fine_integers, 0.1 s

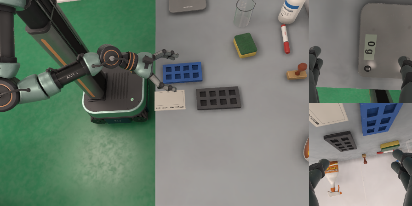R 478 -361 966, 81 3 -59, 5 99 12, 108, tips 0 -63 145, 12 62 147, -12 62 147. L 544 236 917, 0 0 -100, 0 -100 0, 126, tips 0 75 145, 12 -74 147, -12 -74 147. Camera 522 -800 1682, -14 41 -90, 99 0 -15
47823,-36098,96560,1213,21982,1080,10809,0,-6335,14548,1151,6184,14687,-1151,6184,14687,54438,23643,91662,-31394,4,29,12610,0,7515,14544,1152,-7410,14652,-1152,-7410,14652

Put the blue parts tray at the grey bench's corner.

48258,-34440,96086,1383,22523,828,10851,0,-6379,14601,1152,6217,14680,-1152,6217,14680,54460,23639,91635,-31404,3,19,12610,0,7515,14544,1151,-7410,14652,-1152,-7410,14652
